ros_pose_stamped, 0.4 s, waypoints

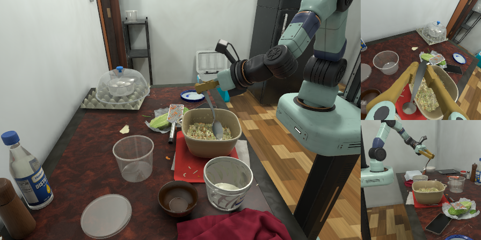R 414 0 1035, 59 -65 -48, -75 -66 -4, 12. Camera 534 583 1281, -8 -85 -51, -100 10 -1
pose: {position: {x: 0.4144, y: 0.0001, z: 1.0351}, orientation: {x: 0.780, y: -0.366, z: 0.470, w: 0.193}}
gripper: {position: 0.0118}

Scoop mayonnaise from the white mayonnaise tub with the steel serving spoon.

pose: {position: {x: 0.4304, y: 0.0909, z: 1.0141}, orientation: {x: 0.837, y: -0.255, z: 0.470, w: 0.114}}
gripper: {position: 0.0000}
